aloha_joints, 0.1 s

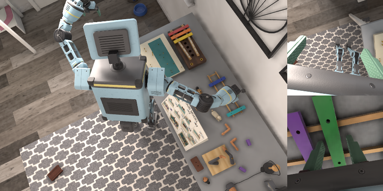R joints 109 119 -122 72 -78 58 7, 52 -777 20, 0 0 -100, -84 -54 0, 44. L joints 127 39 -78 75 97 -115 39, 544 286 408, 0 0 -100, 0 -100 0, 110. Torso joints 458. Base. Camera -532 -401 1926, 29 15 -95, 9 -99 -12
[2.214, 0.676, -1.358, 1.305, 1.700, -2.006, 0.682, 1.00, 1.895, 2.078, -2.137, 1.263, -1.353, 1.018, 0.120, 0.40, 0.458, 0.000, 0.000, 0.000]

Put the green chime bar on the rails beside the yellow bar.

[2.213, 0.676, -1.359, 1.304, 1.699, -2.005, 0.681, 1.00, 1.891, 2.076, -2.136, 1.264, -1.356, 1.018, 0.125, 0.40, 0.458, 0.000, 0.000, 0.000]
